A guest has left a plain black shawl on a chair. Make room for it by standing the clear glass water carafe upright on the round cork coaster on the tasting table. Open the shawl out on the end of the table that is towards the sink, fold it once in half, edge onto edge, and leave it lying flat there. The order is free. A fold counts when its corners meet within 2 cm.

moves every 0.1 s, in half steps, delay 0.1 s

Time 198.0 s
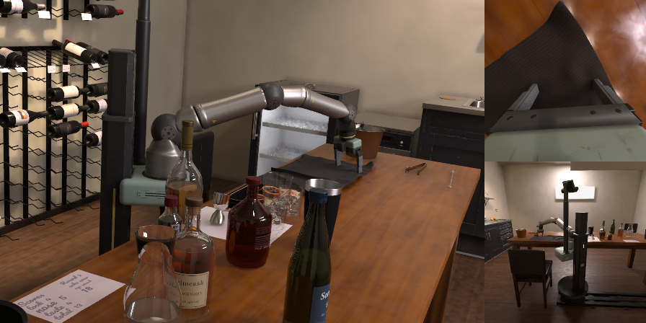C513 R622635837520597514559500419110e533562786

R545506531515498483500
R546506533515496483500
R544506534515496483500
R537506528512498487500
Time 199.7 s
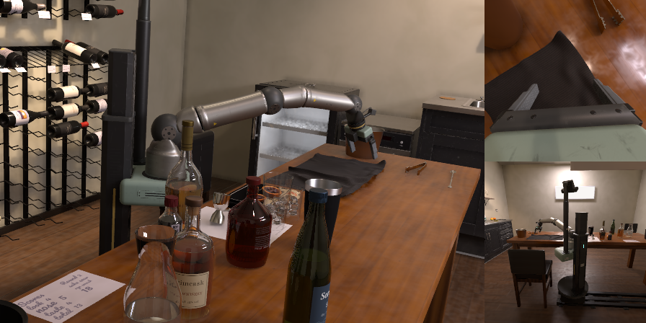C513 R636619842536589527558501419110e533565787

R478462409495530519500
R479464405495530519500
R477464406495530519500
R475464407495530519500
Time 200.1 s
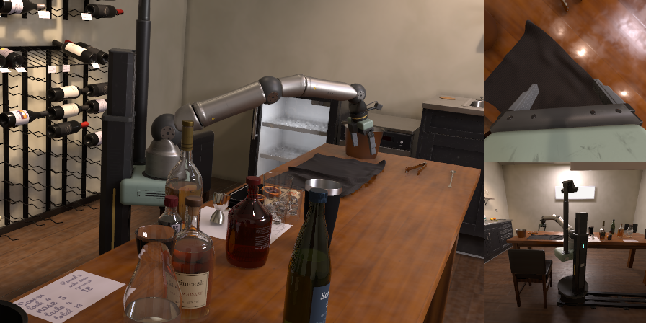C513 R631610822528595516537504407110e531554779

R477464406493530520500
R475462407493530520500
R476464408495530519500
R477466412495528519500
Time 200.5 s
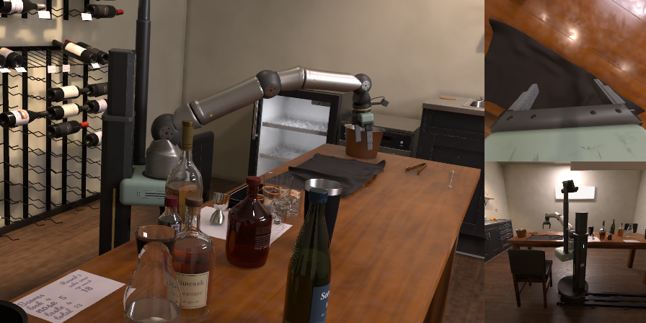C513 R626602802517598507514504401110e529549773

R479468420494526517500
R483476438496520512500
R488482455497514510500
R495492478
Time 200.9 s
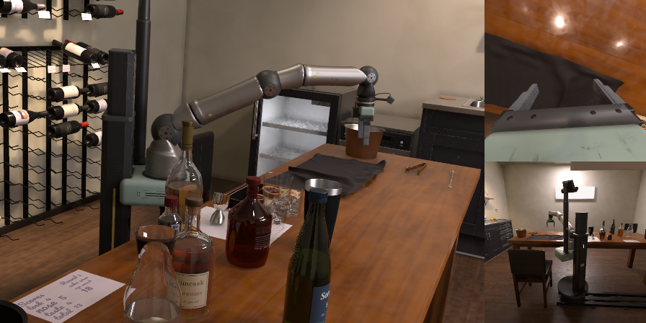C513 R621595785506600502494502400110e529549768

R498500494499502503500
hold
hold
R478508498500498500460
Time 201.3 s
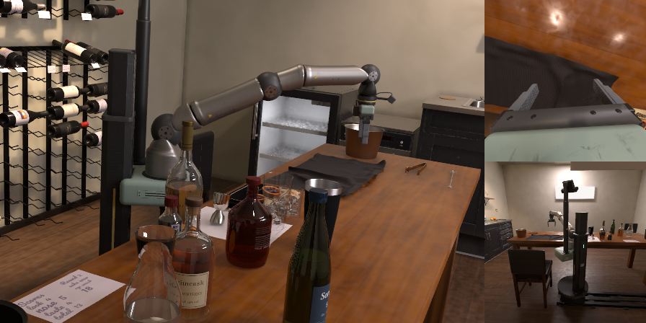C513 R620594782503600501491501400110e530551768

R452514493500498500460e449416458
R426516487500498500460
R412526486501496502460
R399528485499496503460
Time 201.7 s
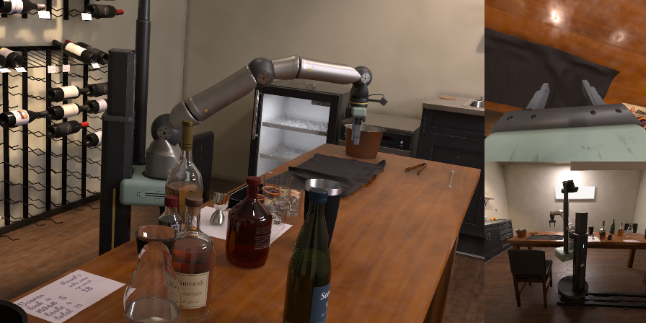C513 R613596781503600501492501400065e520536761

R394532483499496503472
R392534483499496503500
R392532483499496503500
R393532485501496502500
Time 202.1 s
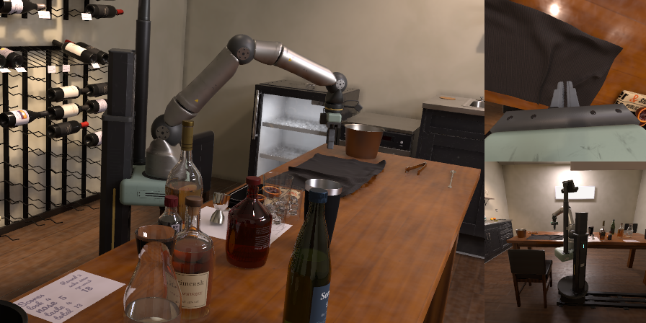C513 R588604777502600500496500400005e502519756

R394532483501496502500
R399534485500496504500
R406538486500496504500
R424544488
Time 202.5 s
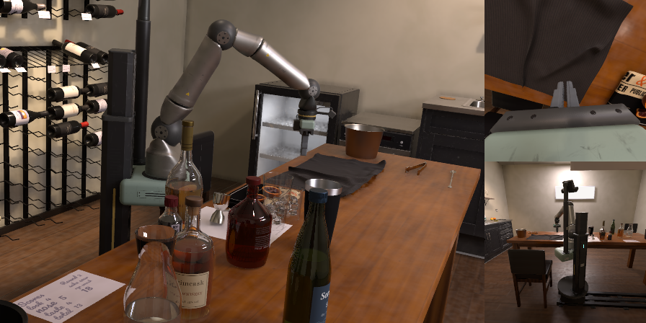C513 R565611774501600500499500400005e486510756

R442546491
R458552493
R465556495e509504490
R472552494
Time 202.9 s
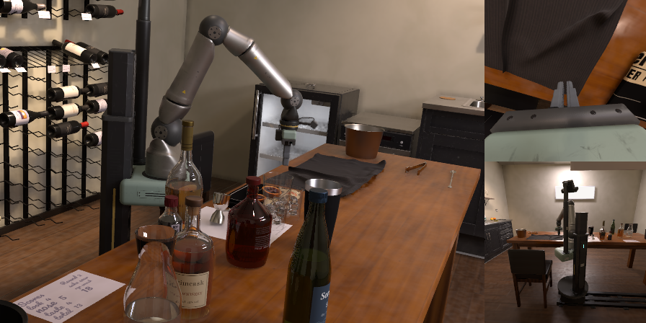C513 R551622772500600500500500400005e481507757

R477544496
R487528499
R496510500
hold
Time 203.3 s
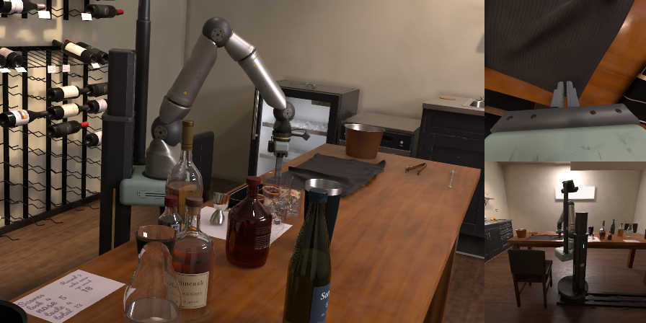C513 R546631771500600500500500400005e484509755

hold
R497506499
R497514499
R497516499
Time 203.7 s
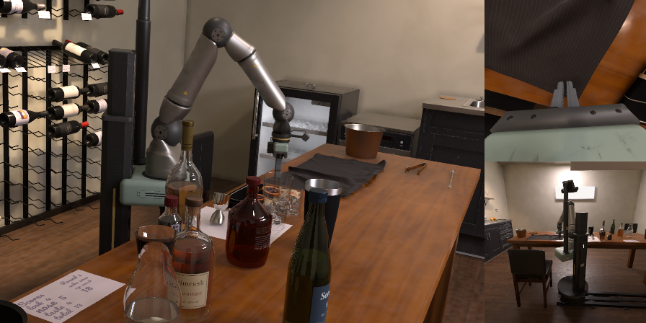C513 R545632771500600500500500400005e484509755

R498514501
hold
R500502500
R496500495
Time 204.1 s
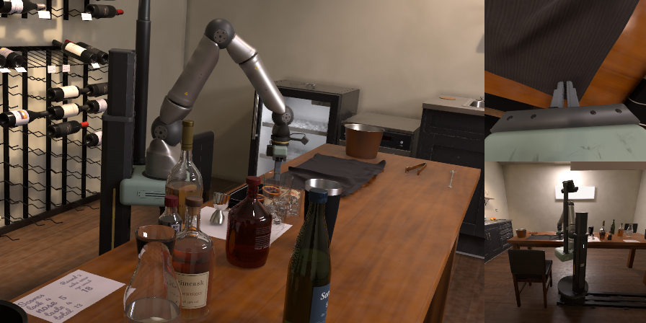C513 R545635771500600500500500400005e486510755

R490500491
R487500490
R490500491
R495500493
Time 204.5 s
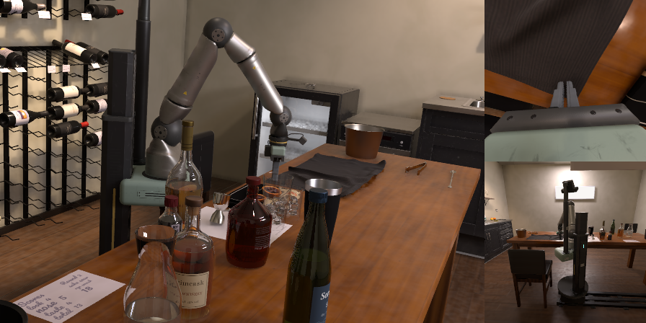C513 R543635769500600500500500400005e484509755

hold
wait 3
R500502500
hold
hold
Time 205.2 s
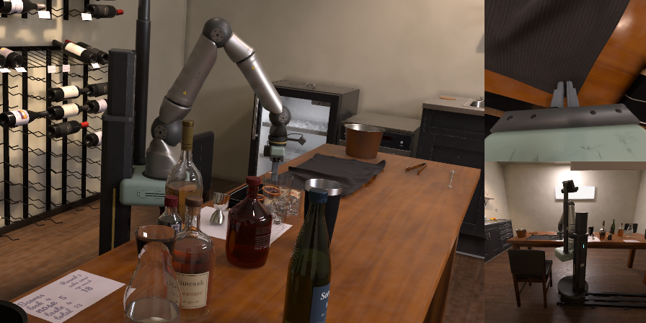C513 R543635769500600500500500400005e484509755

hold
R500502500
hold
R497502499
R494502496
R491500495
R491502493
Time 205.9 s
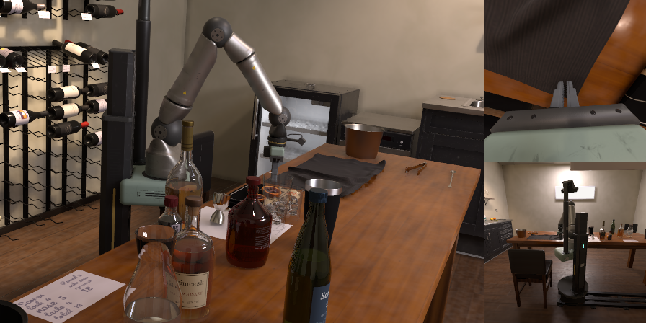C513 R542635768500600500500500400005e484509755

hold
hold
hold
R498490501500502500529
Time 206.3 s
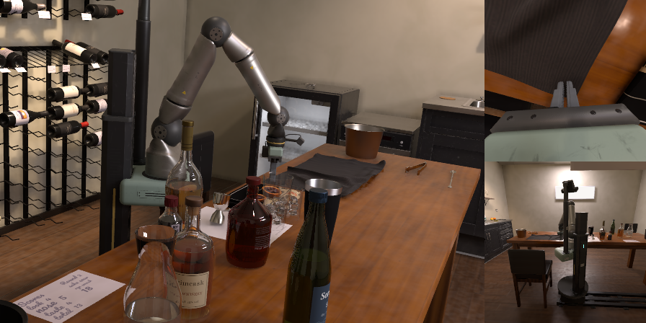C513 R541635767500600500500500400005e483508755

R496482501500506500500
R498484501500520500500
R500494500500534500500
R498498501500546500500
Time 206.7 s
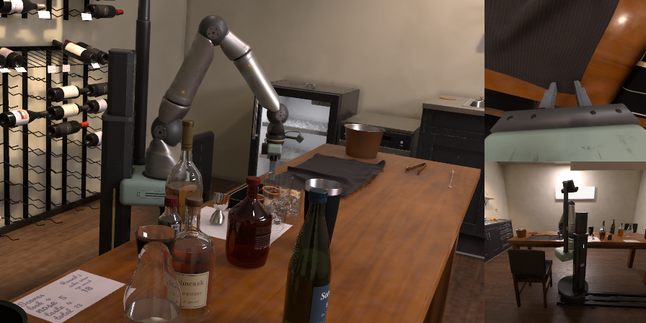C513 R540632768500600500492500400034e480507756

R496498501500556500500
R496500501500560500500
R496500501502562499500
R496500500502560499500
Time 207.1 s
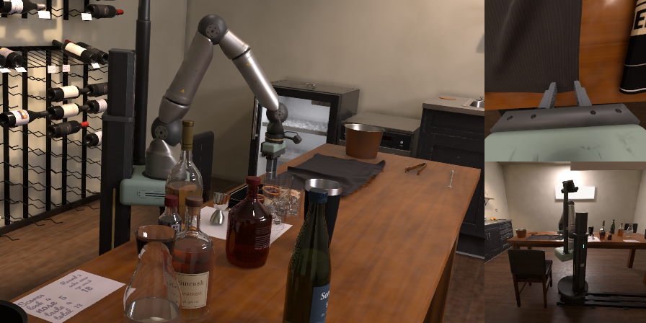C513 R540632768500600500454500411034e479507758

R494500500500558500500
R496502501500550500500
R498502501500538500500
R498504501500524500500
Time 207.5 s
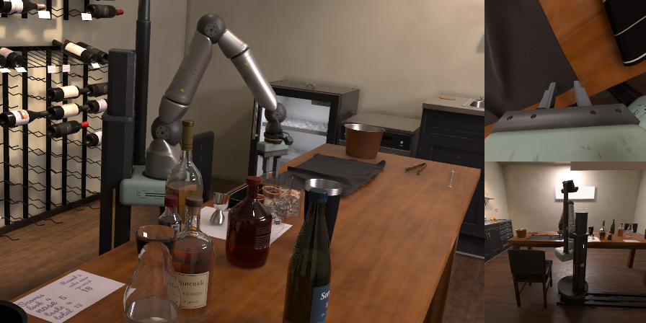C513 R539632768501600501421501439034e478506760

R498508501500512500500
R498512501
R500514500502502499500
hold
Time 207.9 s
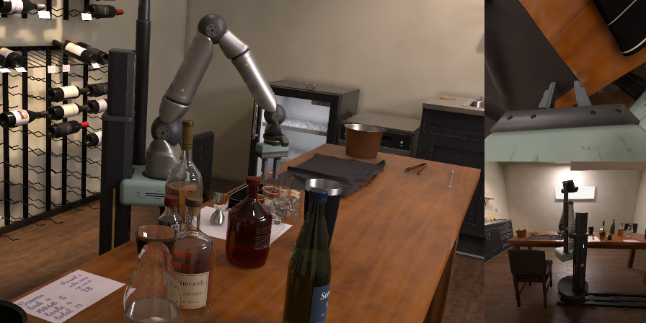C513 R539634768501600501414501449034e479507761

hold
hold
R503502503500500500491
R506502504498500501483
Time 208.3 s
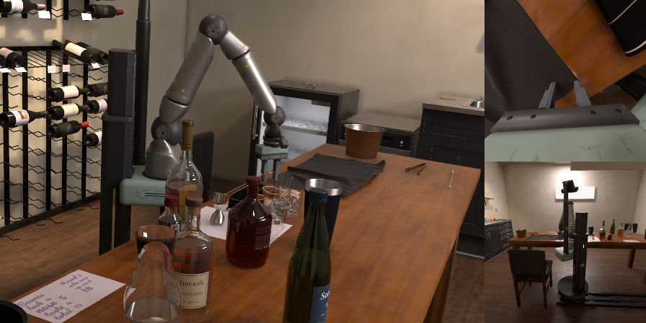C513 R539635768501600501413502450034e480507760

R509500505
R509500505500500500491
R509500505
R507500506500500500495
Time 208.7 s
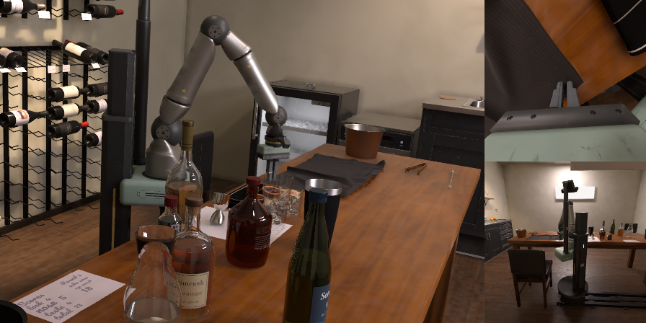C513 R540635769501600501413501450007e482507761

R509502505
R508500503
R505500502
hold
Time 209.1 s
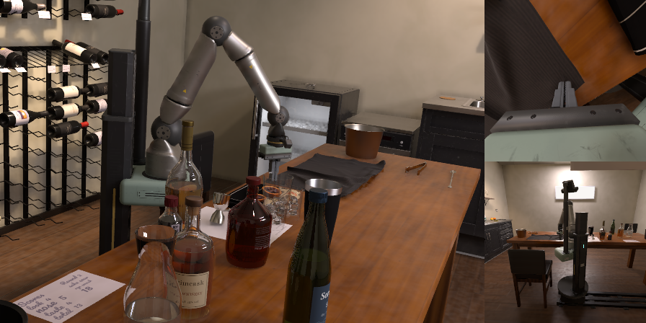C513 R542635770501600501413501450002e483508761

hold
hold
R500498500
R500492500
R500490500
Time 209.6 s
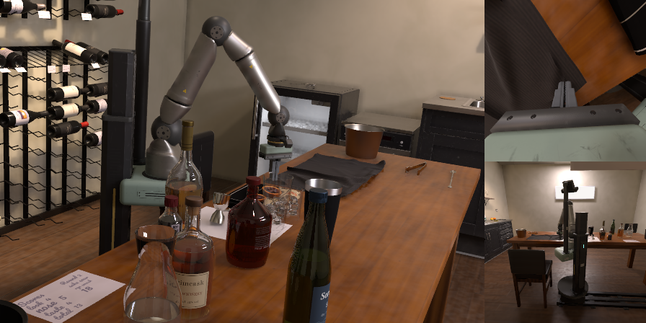C513 R542635770501600501413501450002e483508761

R500490500
R500494500
hold
hold
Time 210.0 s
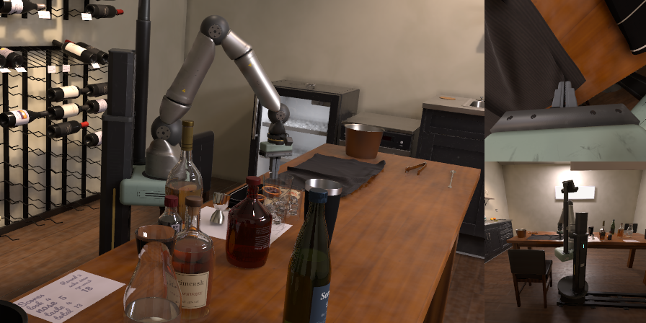C513 R542633770501600501413501450002e481507761

R491500493
R481500486
R478500483
R479502485
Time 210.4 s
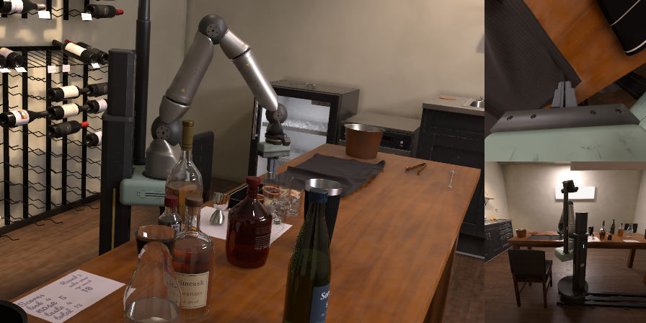C513 R539633768501600501413502450002e480507761

R481506486
R485508489
R491506493
hold
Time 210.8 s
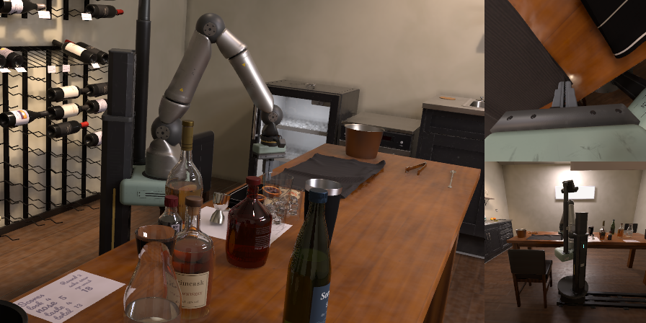C513 R536634766501600501413501450002e477506760

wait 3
R500502500
R500504500500500500513
R495502498
R491500493500500500523
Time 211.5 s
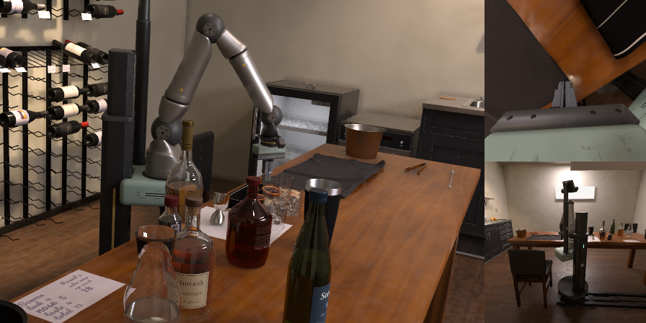C513 R536635766501600501413501450007e478506760

R488500492
R489500494
R492500497
R497496499
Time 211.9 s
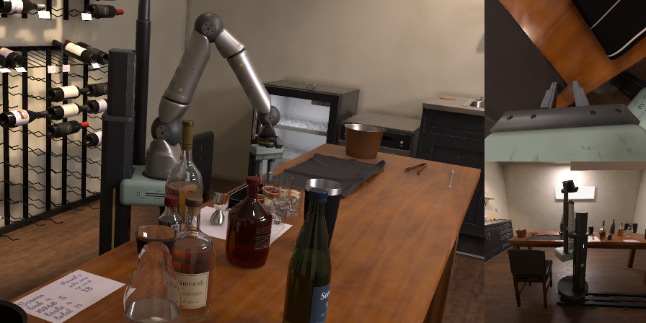C513 R533635764501600501413502450030e476505760

R500476500
R500454500500498500540
R499438503500496500540
R500430504500492500540
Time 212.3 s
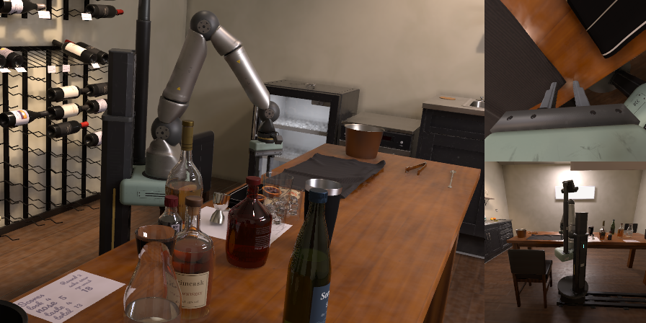C513 R533629764501600501414502450044e471504761

R497418508500484500540
R496406510498478501500
R492404512499476503500
R494410511501478502500
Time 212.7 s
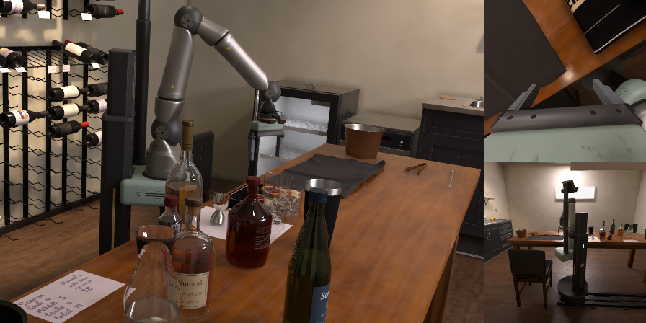C513 R532614765501600501419502442110e457501764

R495430509501482502500
R496450506498488501500
R499474503498494501500
hold
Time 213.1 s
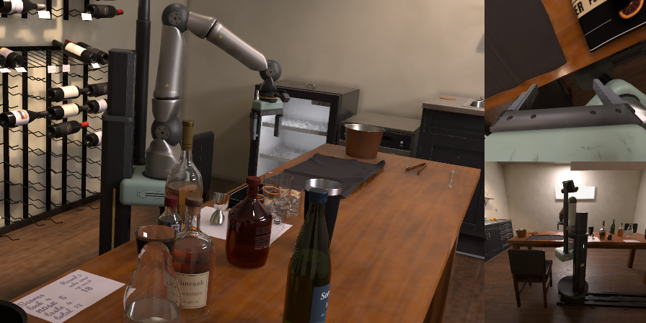C513 R531595767501600500429501430110e448500766

hold
hold
R518506519501492497500
R540512540501484497500
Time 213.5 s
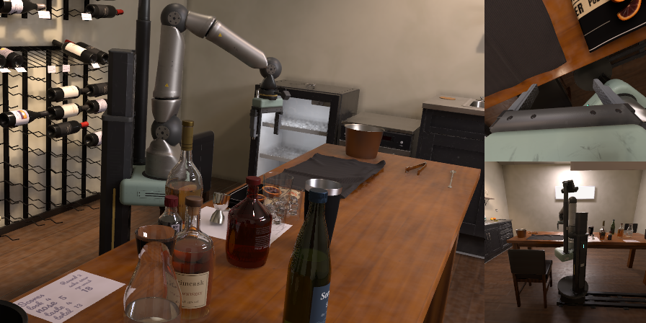C513 R531594768500600500429500429110e447500766

R556518557499476496500
R565522569500472494500
R570524577500470494500
R575524578500468494500
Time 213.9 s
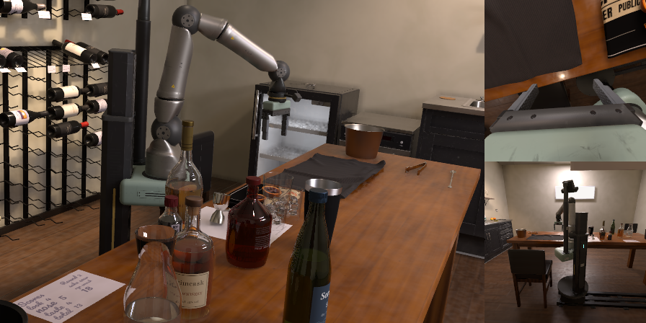C513 R542598779503600500442502418110e459501765

R575524580499466492500e585520498
R573524578499468492500
R575526578501468493500
R575526580501468493500
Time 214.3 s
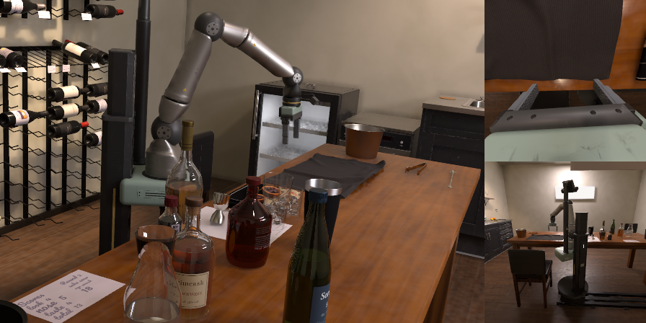C513 R559603796508600500464503407110e478506765

R575524580499468492500
R573522580499468492500
R573524580501468491500
R575524578501468493500
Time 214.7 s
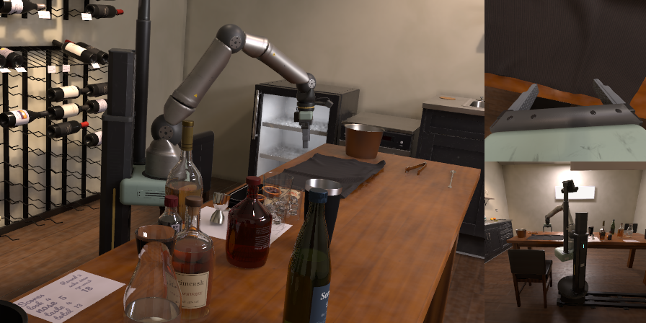C513 R575608814512599502489504401110e497515770

R575524578500468494500
R575524578499468492500
R573524580501466491500
R573524580501466491500
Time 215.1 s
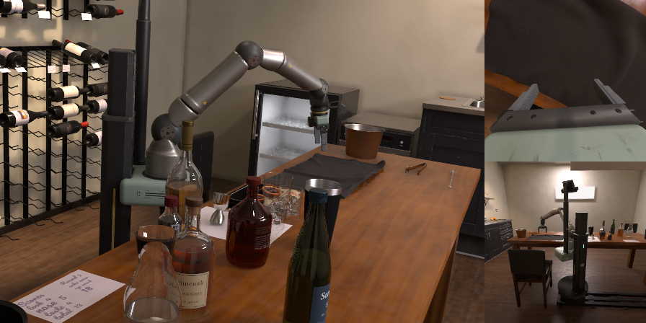C513 R592614831516599506513503401110e512528778

R575524580499468492500
R573524578499468492500
R568528572499470492500
R559532560500472494500
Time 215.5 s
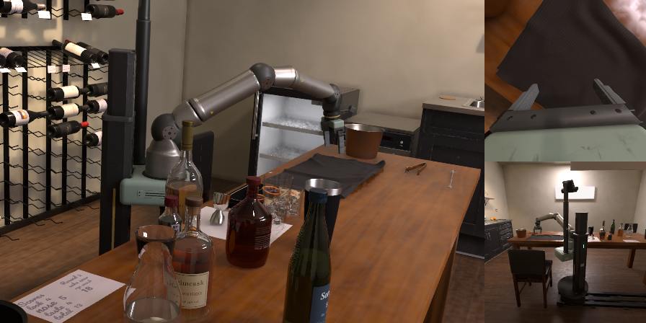C513 R606619847519598509535502406110e525548791

R538542541500482496500
R521552520
R509550505
R503546501
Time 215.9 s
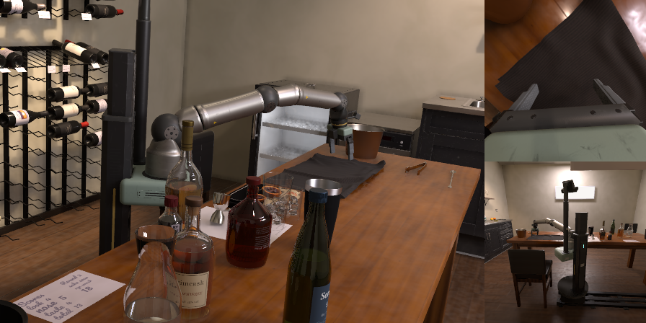C513 R617628858520597512550500413110e530568801

R501524497
hold
R500500500
hold
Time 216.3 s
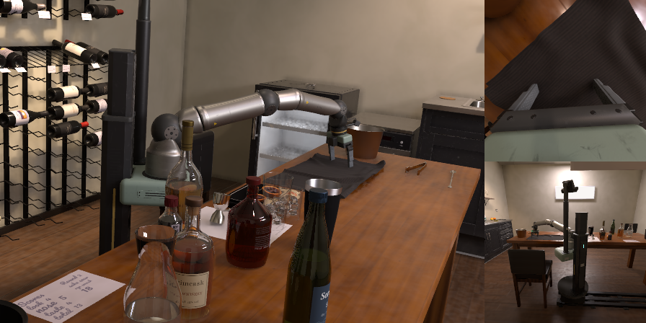C513 R617635858521597512550500413110e530570801

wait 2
R500504500
R500506500
R500506500
R500508500
hold
R501508504502500499500
R507506512503500497500
R513506521504500494500
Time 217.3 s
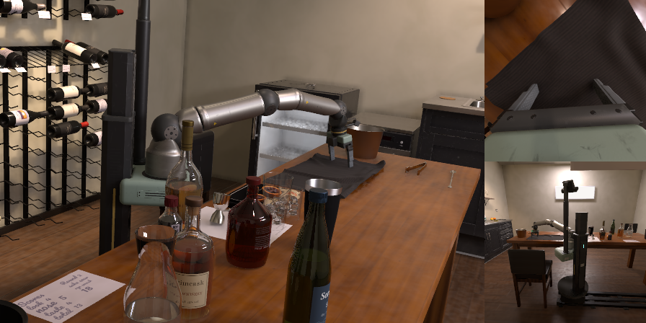C513 R617635858521597512550500413110e530569801

R515506526505500491500
R513506521504500494500
R507506512503500497500
hold
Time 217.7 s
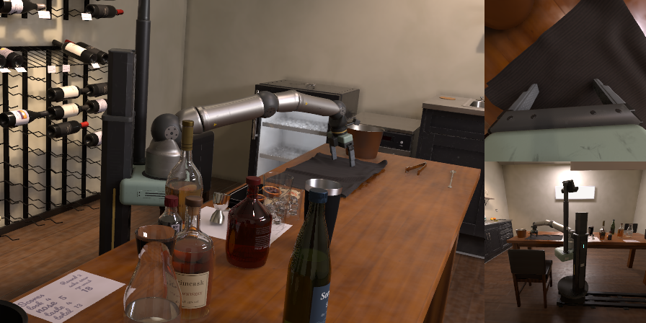C513 R620635862526595515550500413110e530573804

hold
R501478502
R499454503
R491434499
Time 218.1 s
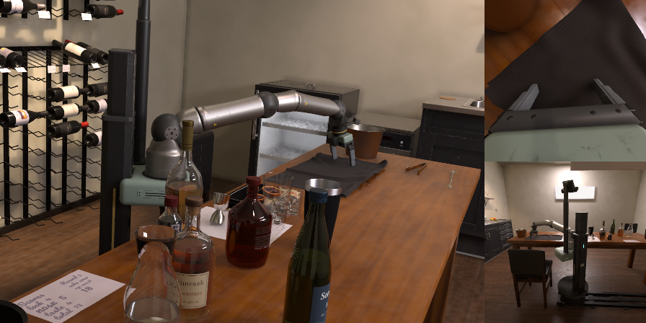C513 R620633863526595515550500413110e530572804

R479428491499500503500
R455430475495500509500
R430440466493502514500
R416442456492504516500
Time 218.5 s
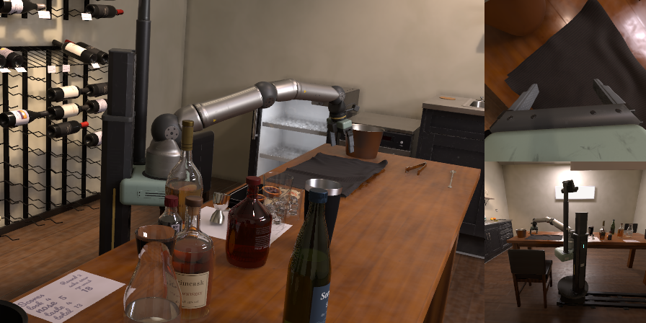C513 R617620862525596515550500413110e527560801

R410446454490502517500
R410446454490502517500
R410446454492502518500
R413450455492502518500
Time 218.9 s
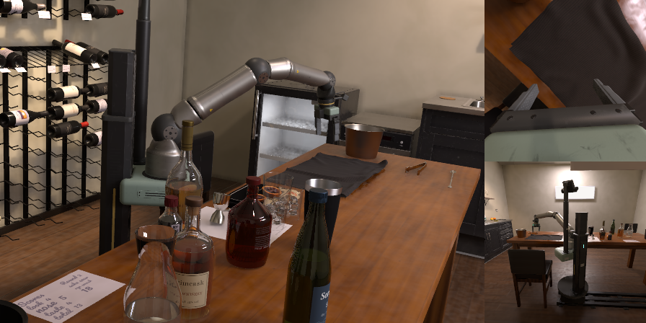C513 R596606851513599507548500412110e518539791

R419454459492504516500e463448467
R436462470492502512500
R456474477495500509500
R477488490
